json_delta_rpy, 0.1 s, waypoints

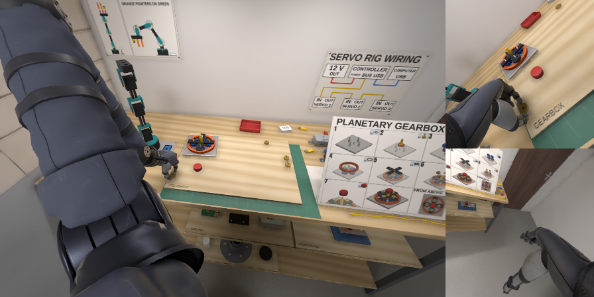R 388 -434 268, 0 0 -100, 100 0 0, 96, tips 15 -12 123, 21 106 124, 4 106 125, -13 107 122, -28 104 102. L 237 559 26, 0 0 -100, -81 -59 0, 14, tips 15 -27 124, 16 -68 125, 6 -43 74, -10 -40 66, -21 -39 60. Base. Head 52 40. Camera 103 67 547, 47 60 -64, 79 -62 0

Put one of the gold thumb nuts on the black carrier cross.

{"right": {"position": {"x": 0.1, "y": -0.6, "z": -0.1}}, "left": {"position": {"x": 0.0, "y": -0.2, "z": 0.3}, "rotation": {"roll": 0.3, "pitch": 0.3, "yaw": 0.0}, "grip": 0.08, "thumb": {"thumb_x": 0.0, "thumb_y": -5.2, "thumb_z": 0.0}, "index": {"index_x": 0.1, "index_y": 4.0, "index_z": 0.0}, "middle": {"middle_x": 0.0, "middle_y": -0.1, "middle_z": 0.2}, "ring": {"ring_x": 0.2, "ring_y": -0.1, "ring_z": -0.3}, "little": {"little_x": 0.5, "little_y": 0.0, "little_z": -0.6}}}
